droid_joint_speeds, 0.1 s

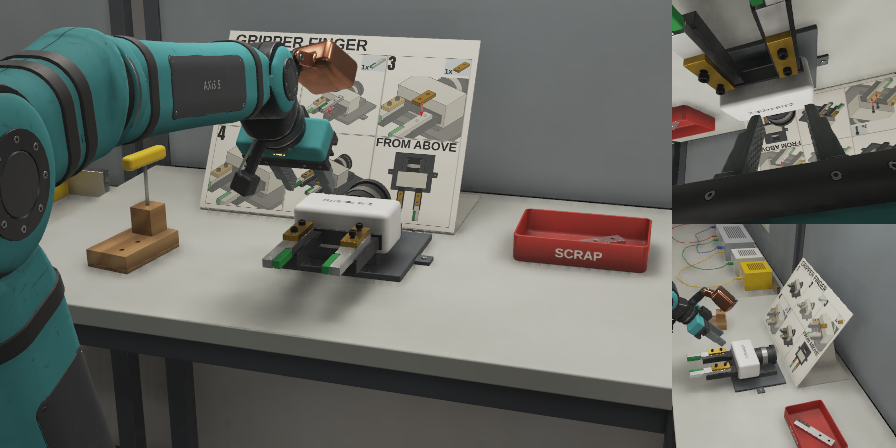R joints 2 -24 124 -5 37 6, 563 -26 138, 68 -7 -73, 10 100 0, 43. Base. Camera -666 -395 536, 91 25 -34, 26 -97 -2

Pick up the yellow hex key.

[-0.54, 0.39, -0.54, -0.12, 0.95, 0.64, 0.59, 0.000, 0.000, 0.00]
